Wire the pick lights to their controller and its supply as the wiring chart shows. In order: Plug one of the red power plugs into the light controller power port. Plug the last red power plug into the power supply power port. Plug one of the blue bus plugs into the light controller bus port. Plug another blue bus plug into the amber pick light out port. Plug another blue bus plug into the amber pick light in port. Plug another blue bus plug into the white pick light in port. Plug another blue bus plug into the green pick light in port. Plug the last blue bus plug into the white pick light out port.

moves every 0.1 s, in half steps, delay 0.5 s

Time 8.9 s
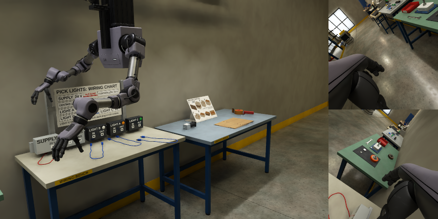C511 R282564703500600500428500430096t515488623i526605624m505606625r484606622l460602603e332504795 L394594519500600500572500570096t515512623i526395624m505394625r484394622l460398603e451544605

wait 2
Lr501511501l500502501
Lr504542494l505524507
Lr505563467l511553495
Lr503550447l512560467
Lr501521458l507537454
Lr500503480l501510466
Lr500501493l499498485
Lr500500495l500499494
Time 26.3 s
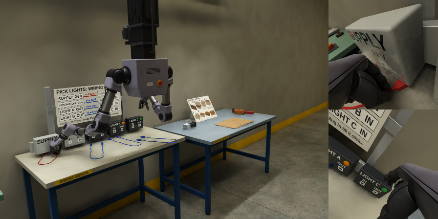C511 R450604827500600500432500573096t515488623i526605624m505606625r484606622l460602603e499608758 L294661708493598519594500533001t515463625i521446626m505448626r489460567l473463559e390601664

L506504476t502476491i499512495m500512494r500500497
L506504458r500500497l500500497
L507504452500502500500r500500497l500500498
L508504458r500500497l500500498
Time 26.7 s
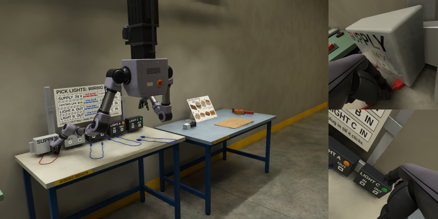C511 R450604828500600500432500573096t515488623i526605624m505606625r484606622l460602603e499608758 L294661707493598519594500533000t515462626i521449626m505449626r489460566l473463559e391601664

L505504473r500500497l500500498
Lr500499497l500499498
Lr500499497l500499498
Ll500499498
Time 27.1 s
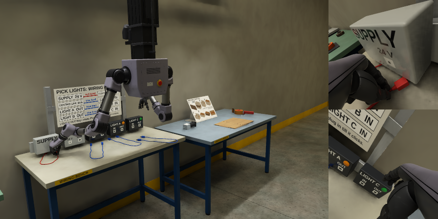C511 R450604828500600500432500573096t515488623i526605624m505606625r484606622l460602603e499608758 L295661702493598520595500533000t515462626i521448626m505450626r489460563l473463556e391599656

Lr500499498
L502502498t502482493i499508497m500506496r500499500l500499500
L502500498t501497497i500495500m500493499r500501504l500501504
Lt500511499i501486500m500482500r500503507l501502506
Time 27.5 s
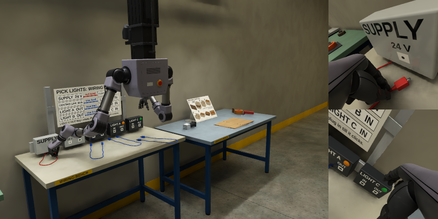C511 R450604827500600500432500573096t515488623i526605624m505606625r484606622l460602603e499608758 L296661697493598520595500532000t515462626i521449626m505451626r488459559l473462553e391598653

L500498500t500515499i502481500m500481499r500502507l500502506
L500486502t500516500i502484499m500485500r500500505l500500504
L500470502t500508500i501493499m500494500
L507460505502496502500
L517456513509492502500
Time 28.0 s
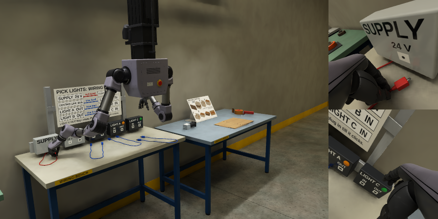C511 R450604827500600500432500573096t515488623i526605624m505606625r484606622l460602603e499608758 L296661697493598520595500532004t515462624i521444626m505443625r489460561l473463556e391598652

L517472513509492502500
L507490507t500499500
hold
hold
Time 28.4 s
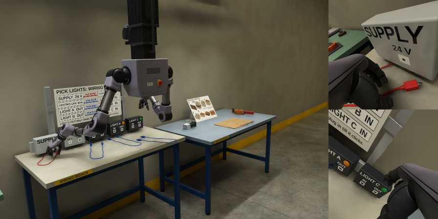C511 R450604827500600500432500573096t515488623i526605624m505606625r484606622l460602603e499608758 L296657697493598520595500532033t515477624i523429625m505429625r489460566l473463559e391597650

L491508506498512500500t500499500i500499500m500501500
L484516513496524499500t500496500i500503500m500504500
L481518516496530499500t500495500m500505500
L482520514496530499500i500504500
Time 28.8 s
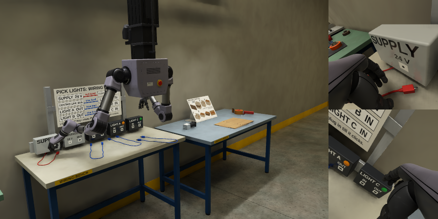C511 R450604827500600500432500573096t515488623i526605624m505606625r484606622l460602603e499608758 L299652699491597524593500536033t515477624i523429625m505429625r489460566l473463560e393597648

L486524513496526499500t500499500i500499500m500501500
L490524510496520499500t500495499i500501500m500502499l500500499
L493524507498512500500t500499500m500502500l500499500
L498522502t500497500i500504500m500505500l500500501
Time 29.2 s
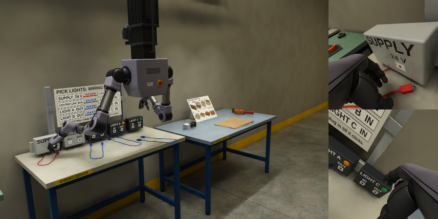C511 R450604827500600500432500573096t515488623i526605624m505606625r484606622l460602603e499608758 L296654701494597523597500525028t515474624i523430625m505431625r489460566l473463560e390597650

L502512500t500497500i500504500l500500501
Li500504500m500505500
Lt500496500i500504500m500505500
Li500504500m500505500
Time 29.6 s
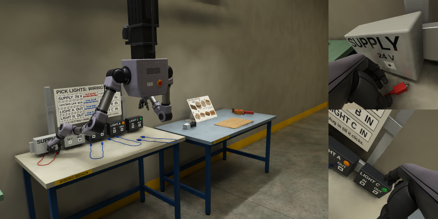C511 R450604828500600500432500573096t515488623i526605624m505606625r484606622l460602603e499608758 L294659704499598521600500508022t515470624i522432625m505435625r489460566l473463559e388597654

Lt500497500i500504500m500505500
Lt500496500i500504500m500505500
Li500504500m500505500
Lt500496500i500504500m500505500
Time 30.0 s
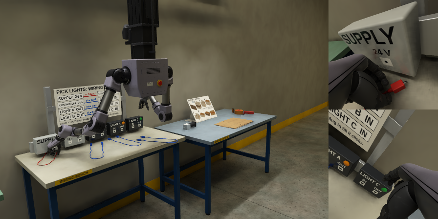C511 R450604827500600500432500573096t515488623i526605624m505606625r484606622l460602603e499608758 L294661704498598521600500507014t515467624i522437625m505440625r489460566l473462560e389598654

L500502500t500496500i500504500m500506500
L500502500t500494500i500505500m500506499
Lt500493499i500505500m500505499
Lt500497499
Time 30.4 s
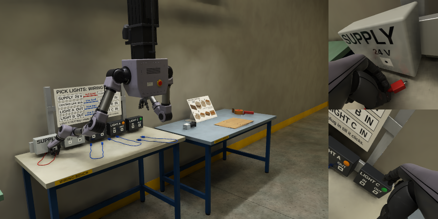C511 R450604827500600500432500573096t515488623i526605624m505606625r484606622l460602603e499608758 L294661704498598521600500507004t515463624i521442625m505446625r489460566l473462560e389598654

L501504496t501489497i500504499m500507497l500500499
L501504485t501487496i500504498r500500498l500500497
R500500500 L502504471r500500497
L503504455l500500497
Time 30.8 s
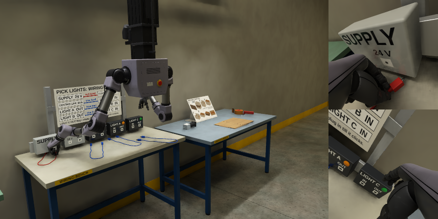C511 R450604827500600500432500573096t515488623i526605624m505606625r484606622l460602603e499608758 L293661704498598521600500507000t515463626i521446626m505449627r489460566l473462560e388598654

L501504455r500499498l500499498
L501504473r500499498
Lm500506497
hold
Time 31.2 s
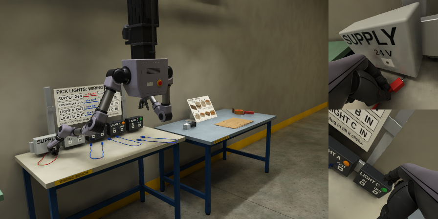C511 R450604828500600500432500573096t515488623i526605624m505606625r484606622l460602603e499608758 L293661702498598521600500507000t515463626i521447626m505450627r489460565l473462558e388597652

hold
L502502500t501489497i500502499m500504497
L502500500t501498498i500495500m500495499r500501502l500501501
Lt500510499i501486500m500484499r500501504l500501503
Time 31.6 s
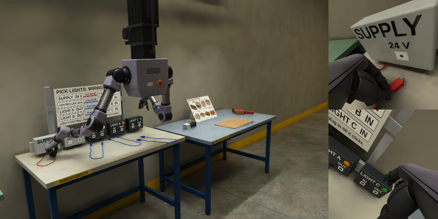C511 R450604827500600500432500573096t515488623i526605624m505606625r484606622l460602603e499608758 L293661695498598521600500507000t515462626i521447625m505451627r489459562l473462556e388594647

L502498500t500515499i502484500m500481499r500501505l500501504
L500484500t500515500i501487500m500485499r500500503
L502470500500498500500t500508500m500493500
L508462498504488499500i500498500
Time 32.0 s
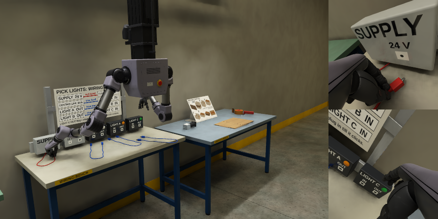C511 R450604828500600500432500573096t515488623i526605624m505606625r484606622l460602603e499608758 L293661695498598521600500507000t515462625i521446625m505448626r489459562l473462556e388594646

L516462501506476501500
L520476500506474501500
L518488500506478501500t500499500
L510496500504488499500
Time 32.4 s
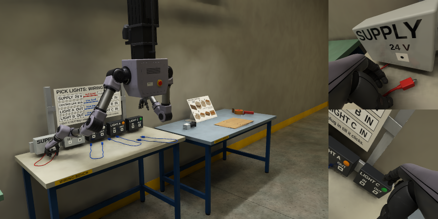C511 R450604827500600500432500573096t515488623i526605624m505606625r484606622l460602603e499608758 L294656695498598521600500509032t515477624i523429625m505430625r489460566l473463560e388593644

hold
hold
L501500526500510500500
L503498548500518502500
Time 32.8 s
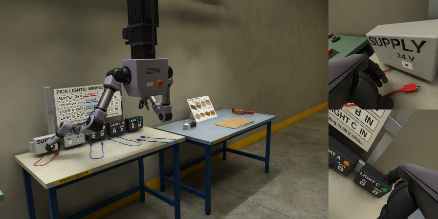C511 R450604828500600500432500573096t515488623i526605624m505606625r484606622l460602603e499608758 L297652695494597525597500525033t515477624i523429625m505429625r489460566l473463560e390592641

L503498538500514502500
L500500512
L500500500
hold
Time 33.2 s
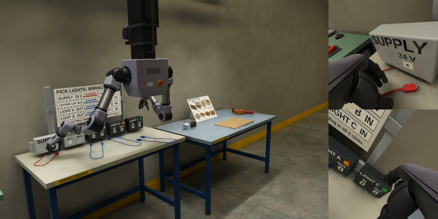C511 R450604827500600500432500573096t515488623i526605624m505606625r484606622l460602603e499608758 L298652697494597525597499524032t515477624i523429625m505429625r489460566l473463560e391593642

hold
hold
L488516511
L478532521500500498500t500498500i500501500m500502500
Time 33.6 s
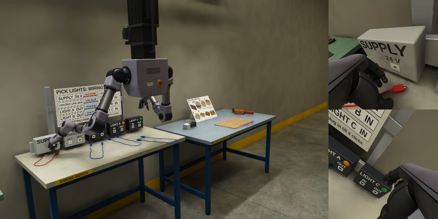C511 R450604827500600500432500573096t515488623i526605624m505606625r484606622l460602603e499608758 L298651702495597526598500518032t515477624i523429625m505429625r489460566l473463560e391595645

L480536522t500495500i500505500m500505500
L487532515t500495500m500505500
L495528505t500495500i500505500m500505500
L498522502t500496500i500505500m500505500
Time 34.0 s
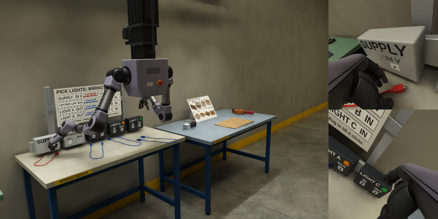C511 R450604827500600500432500573096t515488623i526605624m505606625r484606622l460602603e499608758 L297653703495597526598500518032t515477624i523429625m505429625r489460566l473463560e391596647

L500512500t500496500i500505500m500505500
Lt500496500i500505500m500506500
Lt500496500i500505500m500505500
Lt500498500i500505500m500505500
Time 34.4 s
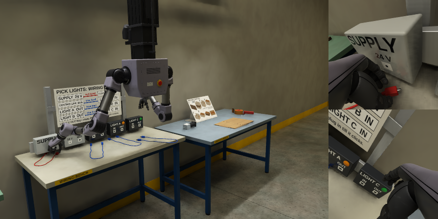C511 R450604828500600500432500573096t515488623i526605624m505606625r484606622l460602603e499608758 L294660706496597525598499518022t515471624i522434625m505435626r489460566l473463560e390599656

Lt500493498i500503499m500503499
Lt502478491i499509496m500509495r500500497l500500498
Lt504465484i499516493m500515492
Lt505462480i498520491m500518490r500500497l500500497
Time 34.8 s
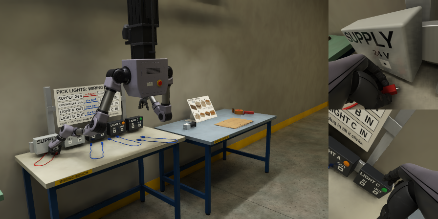C511 R450604827500600500432500573096t515488623i526605624m505606625r484606622l460602603e499608758 L294661706496597525598500518012t515468625i522440626m505441626r489460566l473463560e390599657

Lt505464481r500500497
Lr500500497l500500498
L502500500r500500497l500500498
L505490495t505464481r500499497l500500498
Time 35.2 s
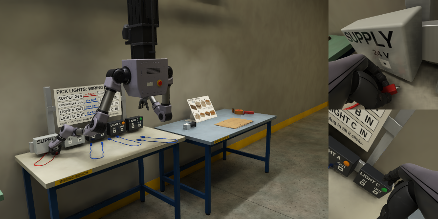C511 R450604828500600500432500573096t515488623i526605624m505606625r484606622l460602603e499608758 L294661706496597525598500518008t515465624i522440625m505442625r489460564l473463558e390599657

L511476492500498500500t504467484i498519493m500517492l500500498
L524468499498490502500t503474489i499515495m500513494r500499497l500499498
L539468513498480502500m500514494l500499498
L548476527500472502500t504471488i499517494m500515493r500499498l500499498
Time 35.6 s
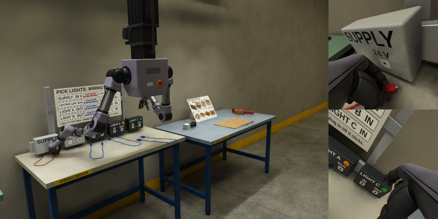C511 R450604828500600500432500573096t515488623i526605624m505606625r484606622l460602603e499608758 L294661706496597525598500518008t515464624i522440625m505442625r489460560l473463556e390599657

L547484531498468502500t504468485i498519492m500517491
L543490534498466502500t505464482i498521491m500519490r500499499l500499499
L546490536498466502500t505462480i498522490m500520489
L546490536496468503500l500499499
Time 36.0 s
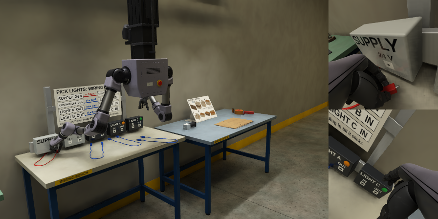C511 R450604827500600500432500573096t515488623i526605624m505606625r484606622l460602603e499608758 L299655706493597524597501525008t515464624i522440626m505442625r488459557l473462553e394599654

L546488536497468505500l500499499
L543490534498468502500
L543490534498468502500
L536490529498472502500
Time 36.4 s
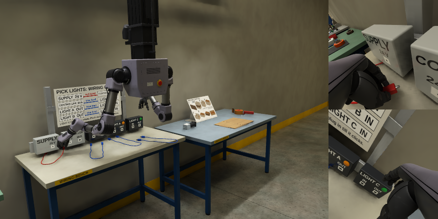C511 R450604828500600500432500573096t515488623i526605624m505606625r484606622l460602603e499608758 L309652713485597521588503548008t515464624i522440626m505443625r488457556l472461551e404605665

L529492523498478502500
L516496511t505465483i498520492m500518491
L505500503t504472488i499516494m500514493
L500500500500500500500
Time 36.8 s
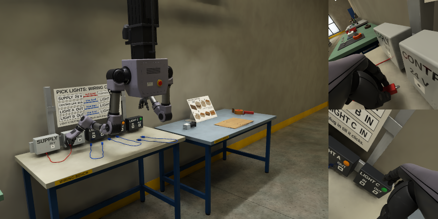C511 R450604828500600500432500573096t515488623i526605624m505606625r484606622l460602603e499608758 L319650720478596515573506568008t515464624i522441626m505443625r488457555l472460551e412607679

Lm500515493
L498500502500498500500
L488500511502490498500
L478498521501484496500
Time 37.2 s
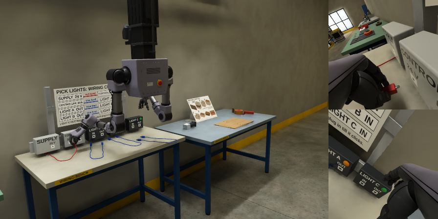C511 R450604828500600500432500573096t515488623i526605624m505606625r484606622l460602603e499608758 L323649723476596512566507575008t515465624i522440626m505443626r488457555l472460551e416607685

L474498523t504470487i499518493m500516492
L480500520500496498500t503471488i499517494m500515492
L485502515
L487500515
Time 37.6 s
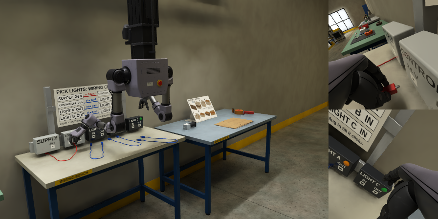C511 R451604827500600500432500573096t515488623i526605624m505606625r484606622l460602603e499608758 L321649724476596512562506578008t515465624i522440626m505443626r488457555l472460551e414607687

L490498512
L494498509502502502500
L491494514505502503500t505467485i498519492m500517491
L486490521505502503500t505464482i498521491m500519490
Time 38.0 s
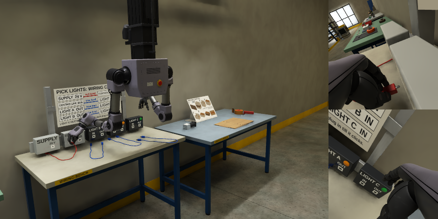C511 R450604827500600500432500573096t515488623i526605624m505606625r484606622l460602603e499608758 L317649728477597511560506580008t515465624i522441626m505443626r488457555l472460551e408606693

L483488526505502503500t506461480i498523490m500521489
L481488528505502505500
L480486531m500521488
L483488528m500522488
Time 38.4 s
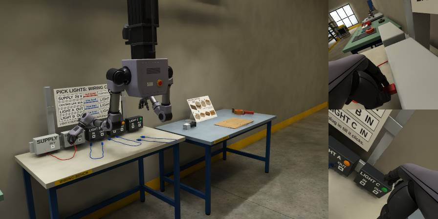C511 R451604827500600500432500573096t515488623i526605624m505606625r484606622l460602603e499608758 L316649730477597511560505580008t514465624i522441626m505443626r488457555l472460551e407606695

L483488526507504505500
hold
L487492517505502503500
L492498510502500502500
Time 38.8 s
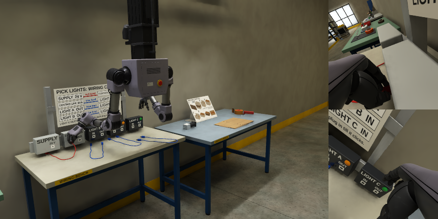C511 R451605826500600500432500573096t515488623i526605624m505606625r484606622l460602603e499608758 L315648731476596511560506580007t514464624i522440626m505442626r488457555l472460551e406605696

L496502503500500500500
L501504496498500500500
L501506496
L502506498500500500500
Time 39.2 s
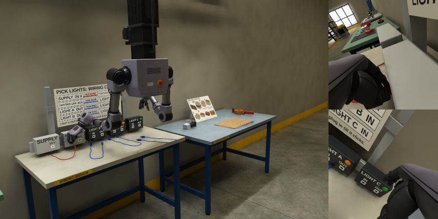C511 R451605827500600500432500573096t515488623i526605624m505606625r484606622l460602603e499608758 L315648731477597511560505580007t514464624i522440626m505442626r488457555l472460551e406605696

L502504498
hold
hold
L503504495
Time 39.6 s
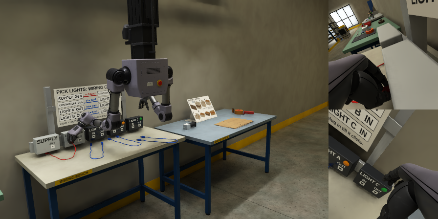C511 R450604828500600500432500573096t515488623i526605624m505606625r484606622l460602603e499608758 L315648731477597510560506580007t514464624i522440626m505442626r488457555l472460551e406605696

Lm500521488
L502504498t504472487i499516493m500514492r500501502l500501502
L500504498t502494497i500501498m500499497r500501505l500501504
Lt501511500i501490499m500488499r501504507l501503506
L500500498t501513500i501489500m500487500r500503507l501502506
L503486495t500514501i501489500m500489501r500500506l500501505
L504472491500502500500t500506500i500496500m500496500
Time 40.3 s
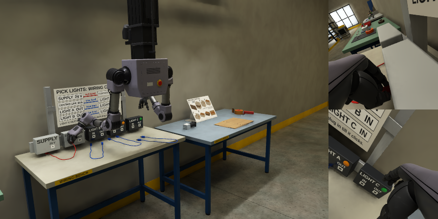C511 R450604828500600500432500573096t515488623i526605624m505606625r484606622l460602603e499608758 L315648731476597510560506580008t514464624i522441626m505442626r488458556l472460551e406605695

L498466472500510498500t500501500r500499502
L484468452500520498500i500501500m500501500
L470480441499528496500t500499500i500501500
L461494438499534496500
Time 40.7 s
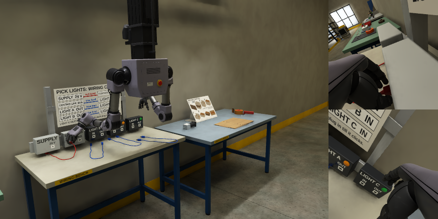C511 R450604827500600500432500573096t515488623i526605624m505606625r484606622l460602603e499608758 L315648730477597510560506580031t515476624i523430626m505430625r489461564l473463558e406605695

L457498437501536496500
L456498433501536496500
L457498435501536496500
L459500439499536496500
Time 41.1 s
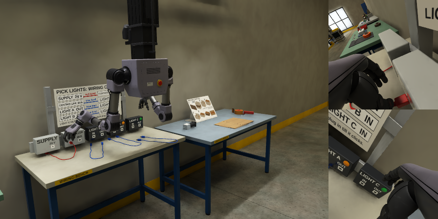C511 R450604827500600500432500573096t515488623i526605624m505606625r484606622l460602603e499608758 L312642721480597513570505571033t515477624i523429625m505429625r489460566l473463559e404606684

L460516441499534496500
L458536443501532496500
L467548458502524498500
L479550476500514500500
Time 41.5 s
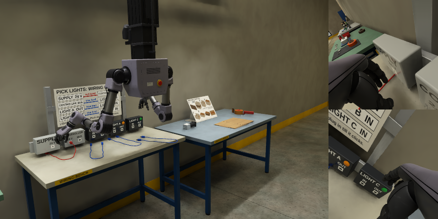C511 R450604827500600500432500573096t515488623i526605624m505606625r484606622l460602603e499608759 L302641706489598518589502546032t515477624i523429625m505430625r489460566l473463559e395602660

L492534491500506500500
hold
L500502498
hold
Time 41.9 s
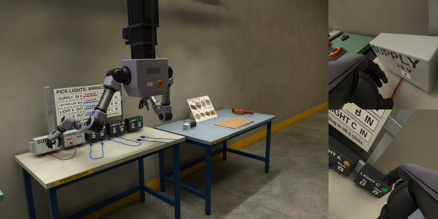C511 R450604827500600500432500573096t515488623i526605624m505606625r484606622l460602603e499608758 L294648696495598520596500528032t515477624i523429625m505430625r489460566l473463559e387593645

hold
hold
L486514513t500497500i500503500m500504500
L474528525500500502500t500495500i500505500m500505500
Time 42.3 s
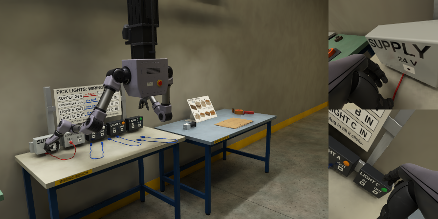C511 R450604827500600500432500573096t515488623i526605624m505606625r484606622l460602603e499608758 L293652695495598520597500525032t515477624i523429625m505430625r489460566l473463559e387594646

L477532529
L485530519t500496499m500502499r500500499
L493528507t500499500m500501500r500500499
L496522503t500497500i500504500m500504500r500501500
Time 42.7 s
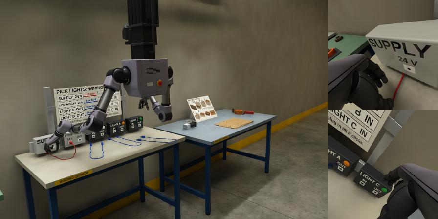C511 R450604827500600500432500573096t515488623i526605624m505606625r484606622l460602603e499608758 L292653696495598520597500525031t515476624i523430625m505431625r489460566l473463559e387595648

L500514500i500505500r500500501
Lt500496500i500505500m500505500
Lt500496500i500505500m500504500
Li500505500m500504500
